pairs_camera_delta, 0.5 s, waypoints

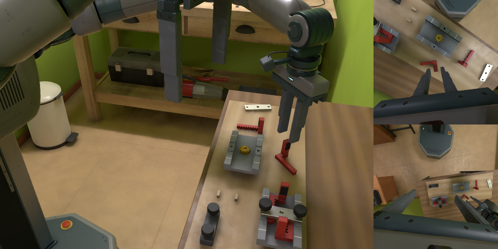R 18 -80 546, 0 81 59, 52 -50 69, 128. L 245 19 851, 1 81 59, -42 -53 73, 33. Base. Camera 608, -1 -81 -59

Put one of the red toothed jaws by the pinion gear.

R: position x=+0 y=+0 z=+0 rotation rx=+0.0 ry=+0.0 rz=-0.1 | L: position x=+1 y=+32 z=+23 rotation rx=+0.0 ry=-0.5 rz=-0.2
